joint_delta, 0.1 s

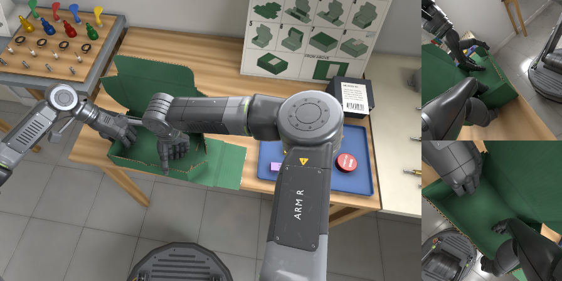R joints 99 17 -112 94 93 -70 77, 404 -12 847, -59 0 -81, 81 -1 -59, 71, tips 18 15 121, 20 99 126, 3 102 124, -12 106 121, -28 104 102. L joints 54 35 -51 81 92 -82 -68, 479 146 819, 0 -2 -100, 19 98 -2, 7, tips 15 -34 124, 21 -55 124, 4 -57 125, -12 -57 121, -27 -56 110. Torso joints 271. Base. Camera 134 -151 1528, 46 3 -89, 4 -100 -1

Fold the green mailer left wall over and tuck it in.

R518507497541473508536498t497498503i501495500m501493501r500494500l500496502 L499499500500500501500493t500496499i500502499m500500500r500499500l500500500 B500500500
